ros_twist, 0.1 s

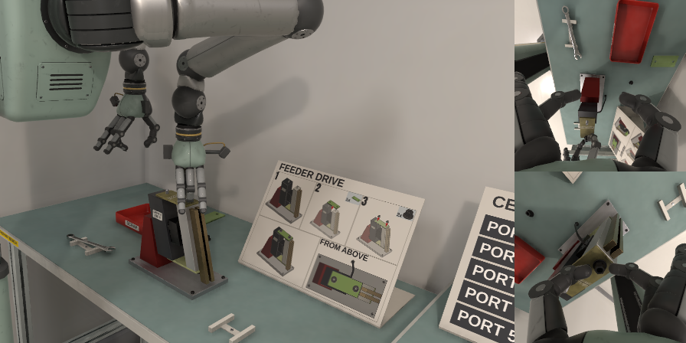R 348 -94 213, 1 -1 -100, -53 -85 0, 23, tips 0 -21 129, 23 102 129, 0 19 131, -23 103 129. L 360 154 287, 0 -1 -100, 100 7 0, 53, tips 0 36 133, 23 -103 129, 0 -35 135, -23 -103 129. Base. Camera -307 -938 598, 70 66 -28, 70 -71 6

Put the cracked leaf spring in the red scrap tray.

right_twist: {linear: {x: 0.000, y: 0.000, z: 0.000}, angular: {x: -0.01, y: -0.05, z: -1.94}}
right_gripper: {position: 0.023}
right_thumb: {thumb_x: 0.000, thumb_y: 0.000, thumb_z: 0.000}
right_index: {index_x: 0.000, index_y: 0.000, index_z: 0.000}
right_middle: {middle_x: 0.000, middle_y: 0.000, middle_z: 0.000}
right_ring: {ring_x: 0.000, ring_y: 0.000, ring_z: 0.000}
left_twist: {linear: {x: 0.000, y: 0.000, z: 0.000}, angular: {x: 0.00, y: 0.00, z: 0.00}}
left_gripper: {position: 0.054}
left_thumb: {thumb_x: 0.000, thumb_y: 0.000, thumb_z: 0.000}
left_index: {index_x: 0.000, index_y: 0.000, index_z: 0.000}
left_middle: {middle_x: 0.000, middle_y: 0.000, middle_z: 0.000}
left_ring: {ring_x: 0.000, ring_y: 0.000, ring_z: 0.000}
cmd_vel: {linear: {x: 0.000, y: 0.000}, angular: {z: 0.00}}
